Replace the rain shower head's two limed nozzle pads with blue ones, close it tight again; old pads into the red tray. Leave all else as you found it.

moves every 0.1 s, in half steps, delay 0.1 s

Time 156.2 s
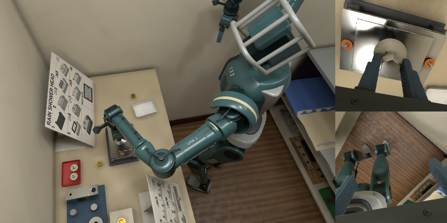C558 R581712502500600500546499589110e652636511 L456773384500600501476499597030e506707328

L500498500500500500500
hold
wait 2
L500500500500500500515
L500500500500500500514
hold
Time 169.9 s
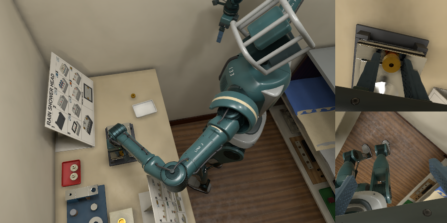C558 R581712502500600500546499589110e652636511 L462779365500600500404500471033e516706317

L500500500500538500500
L500500500500580500500
L500500500500602500500
L500500500500610500492e498496502
L500500500500610502500
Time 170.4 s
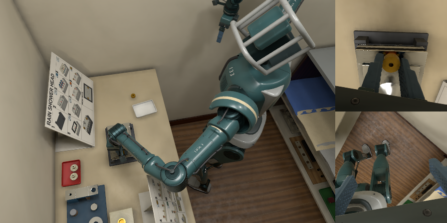C558 R581712502501600500546499589110e652636511 L462779365500600500400500507025e516706317

L500500500500610502500
L500500500500610502500
L500500500500610502500
L500500500500612502500
L500500500500612502500e498496502
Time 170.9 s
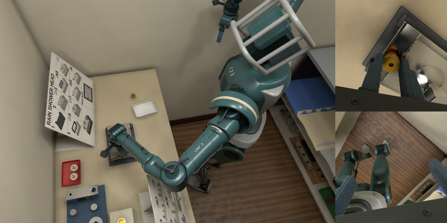C558 R581712502501600500546499589110e652636511 L462779365500600500452500588025e516706317

L500500500500610502500
L500500500500610502500
L500500500498612502500
L500500500498612500500
L500500500498610500500
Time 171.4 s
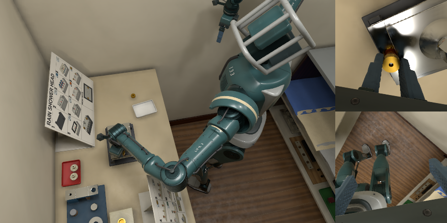C558 R581712502501600500546499589110e651635511 L462779365500600500548500588025e516705317

L500500500500610502500e498492500
L500500500500612502500
L500500500500612502500
L500500500498610502500
L500500500498610502500
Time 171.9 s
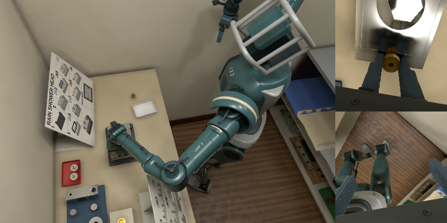C558 R581712502501600500546499589110e652636511 L462779365500600500599500516025e516705317

L500500500500610502500
L500500500500610502500
L500500500500612502500
L500500500500612502500
L500500500500610502500
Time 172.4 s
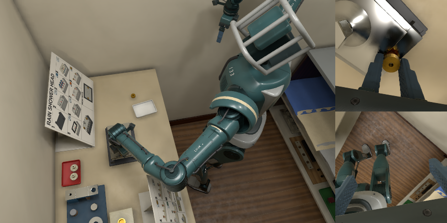C558 R581712502501600500546499589110e652636511 L462779365500600500567500426024e516705317

L500500500500610502500e500490498
L500500500500608502500
L500500500500594500500
L500500500500572500500
L500500500500542500500
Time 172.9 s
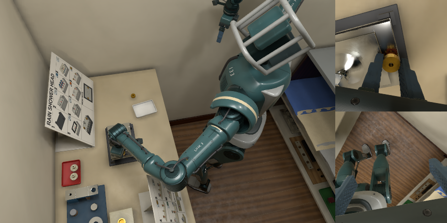C558 R581712502501600500546499589110e652636511 L462779365500600500468500405024e516704317

hold
hold
hold
L500500500500472500514
L500500500500444500509
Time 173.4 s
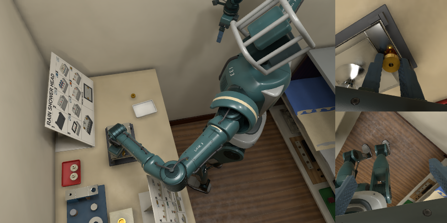C558 R581712502501600500546499589110e652636511 L462779365500600500451500413024e516704317

L500500500500416500500
L500500500500400500500
L500500500500392498500
L500500500502390498500
L500500500502388500500
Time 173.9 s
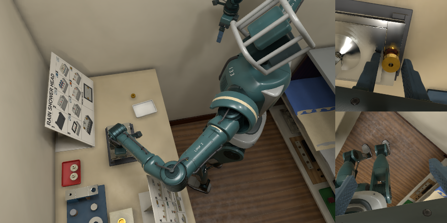C558 R581712502501600500546499589110e652636511 L462779365500600500523500403033e516705317

L500500500500388500500
L500500500500390500500e498496502
L500500500500390498500
L500500500502390498500
L500502500500390498500
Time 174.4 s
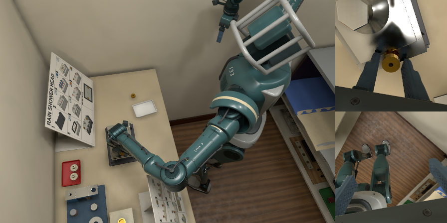C558 R581712502500600500546499589110e652635511 L462779365500600500595500468033e516705317

L500500500500388500500
L500500500500388500500
L500500500500390500500
L500500500502390498500e498498502
L500500500502390498500
